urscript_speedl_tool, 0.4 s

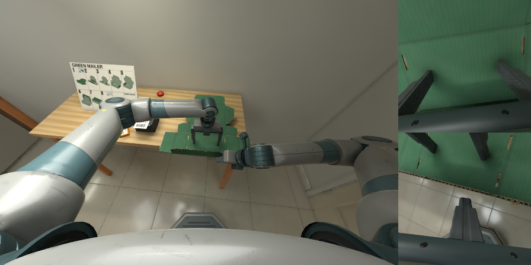R 98 609 300, -40 84 36, 91 40 7, 0. L 39 633 422, 0 100 0, 100 0 -9, 125. Base. Head 0 52. Camera 1468, 0 79 62, 100 0 0

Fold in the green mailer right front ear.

speedl(in_tool([0.000, 0.000, 0.000, 0.00, 0.00, 0.00]), a=5) # right
rq_move(255) # right
speedl(in_tool([0.000, 0.000, 0.000, 0.00, 0.00, 0.00]), a=5) # left
rq_move(6) # left
set_base([0.000, 0.000, 0.000])
set_head([0.00, 0.00])
